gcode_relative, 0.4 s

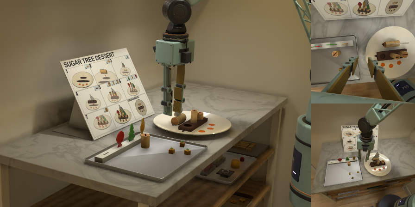R 623 159 120, -1 -2 -100, -62 -79 2, 41. Base. Camera 583 1933 608, 6 -96 -26, -100 -7 4

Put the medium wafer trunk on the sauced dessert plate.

G91 G1 X36.1 Y64.7 Z-2.0 A0.0 B-0.1 C-10.0 S40.6
